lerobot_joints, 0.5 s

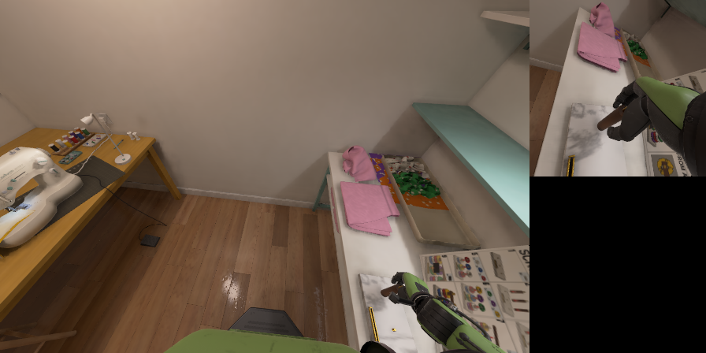R joints -46 60 113 -45 84, 283 -432 864, 0 0 -100, 85 -53 0, 39, tips 15 20 124, 24 74 125, 6 74 125, -10 40 66. Torso joints 823. Base. Head 5 48. Camera 128 6 1577, 67 6 -74, 9 -100 0
{"j1.pos": -46.1, "j2.pos": 59.5, "j3.pos": 113.2, "j4.pos": -44.9, "j5.pos": 84.3, "grip.pos": 41, "thumb_x.pos": 15.0, "thumb_y.pos": 19.5, "thumb_z.pos": 124.0, "index_x.pos": 24.1, "index_y.pos": 73.7, "index_z.pos": 125.1, "middle_x.pos": 5.9, "middle_y.pos": 73.7, "middle_z.pos": 124.8, "ring_x.pos": -10.0, "ring_y.pos": 40.5, "ring_z.pos": 65.7, "t1.pos": 823.3, "forward.pos": 0.0, "left.pos": 0.0, "turn_left.pos": 0.0, "pan.pos": 4.9, "tilt.pos": 48.0}

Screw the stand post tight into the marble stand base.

{"j1.pos": -52.1, "j2.pos": 69.2, "j3.pos": 108.7, "j4.pos": -25.6, "j5.pos": 77.6, "grip.pos": 41, "thumb_x.pos": 14.9, "thumb_y.pos": 19.5, "thumb_z.pos": 124.0, "index_x.pos": 24.1, "index_y.pos": 73.8, "index_z.pos": 125.0, "middle_x.pos": 6.7, "middle_y.pos": 73.8, "middle_z.pos": 124.6, "ring_x.pos": -10.0, "ring_y.pos": 40.5, "ring_z.pos": 65.8, "t1.pos": 823.3, "forward.pos": -0.1, "left.pos": 0.0, "turn_left.pos": 0.0, "pan.pos": 5.0, "tilt.pos": 48.1}
